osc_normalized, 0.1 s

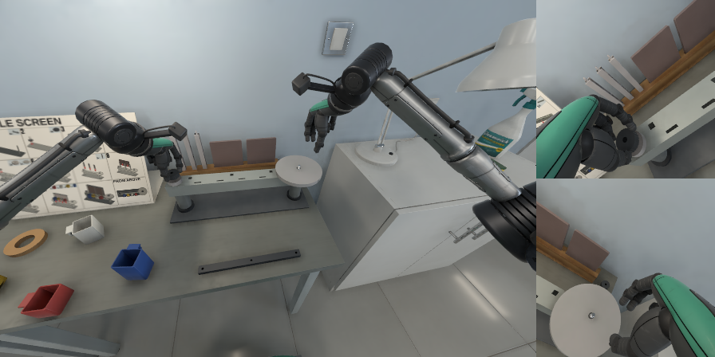R 594 -205 243, 0 0 -100, 100 -2 0, 42, tips 15 18 124, 24 76 125, 6 76 125, -10 40 66, -21 39 60. L 598 193 162, 0 0 -100, -100 2 0, 9, tips 3 -31 125, 28 -65 126, 7 -45 69, -10 -41 62, -22 -41 57. Base. Head -8 30. Camera 178 -13 494, 74 -12 -66, -14 -99 3

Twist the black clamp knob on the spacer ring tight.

[0.000, 0.000, 0.000, 0.000, 0.000, 0.000, 0.12, 0.000, 0.000, 0.000, 0.000, 0.000, 0.000, 0.000, 0.000, 0.000, 0.000, 0.000, 0.000, 0.000, 0.000, 0.000, 0.000, 0.000, 0.000, 0.000, 0.000, 0.000, 0.99, -0.025, 0.037, 0.003, 0.022, -0.028, 0.008, 0.000, 0.000, 0.000, 0.000, 0.000, 0.000, 0.000, 0.000, 0.000, 0.000, 0.000, 0.000, 0.000, 0.000]
